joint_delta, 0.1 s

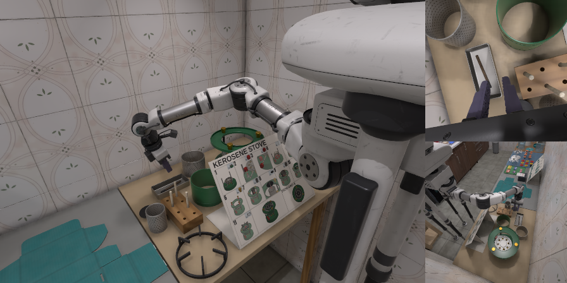R joints 17 102 -107 84 -87 91 -24, 794 152 153, 7 -32 -94, -100 2 -8, 22. Torso joints 658. Base. Camera 21 462 671, 73 -51 -45, -59 -80 -5

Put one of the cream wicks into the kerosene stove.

R573499551578539463523497 B500500500
